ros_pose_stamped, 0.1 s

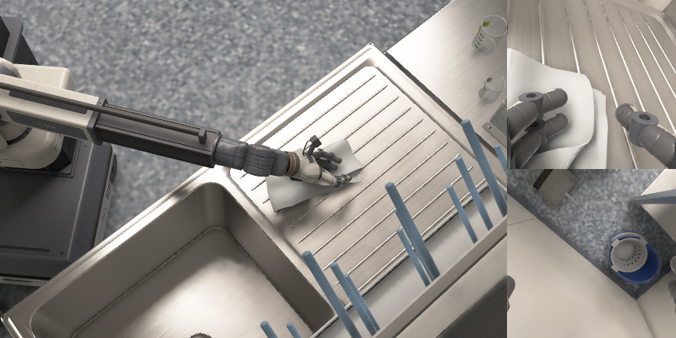R 629 23 1023, 0 0 -100, 0 100 0, 126, tips 0 -75 146, 12 74 147, -12 74 147. L 124 1039 936, -21 81 -54, 80 46 38, 40, tips 0 29 145, 12 -28 146, -12 -28 147. Camera 808 888 2418, -41 -4 -91, -9 100 0
right_pose: {position: {x: 0.6292, y: 0.0233, z: 1.0229}, orientation: {x: 0.000, y: -1.000, z: 0.001, w: 0.001}}
right_gripper: {position: 0.1261}
right_thumb: {thumb_x: 0.0000, thumb_y: -0.0749, thumb_z: 0.1456}
right_index: {index_x: 0.0115, index_y: 0.0736, index_z: 0.1467}
right_middle: {middle_x: -0.0115, middle_y: 0.0736, middle_z: 0.1467}
left_pose: {position: {x: 0.1236, y: 1.0386, z: 0.9362}, orientation: {x: -0.361, y: -0.801, z: -0.372, w: 0.300}}
left_gripper: {position: 0.0398}
left_thumb: {thumb_x: 0.0000, thumb_y: 0.0291, thumb_z: 0.1454}
left_index: {index_x: 0.0115, index_y: -0.0280, index_z: 0.1463}
left_middle: {middle_x: -0.0115, middle_y: -0.0276, middle_z: 0.1467}

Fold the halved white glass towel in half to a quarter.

right_pose: {position: {x: 0.6290, y: 0.0232, z: 1.0229}, orientation: {x: 0.000, y: -1.000, z: 0.000, w: 0.000}}
left_pose: {position: {x: 0.1281, y: 1.0415, z: 0.9412}, orientation: {x: -0.353, y: -0.803, z: -0.384, w: 0.289}}
left_thumb: {thumb_x: 0.0000, thumb_y: 0.0290, thumb_z: 0.1452}
left_index: {index_x: 0.0115, index_y: -0.0282, index_z: 0.1459}
left_middle: {middle_x: -0.0115, middle_y: -0.0278, middle_z: 0.1467}
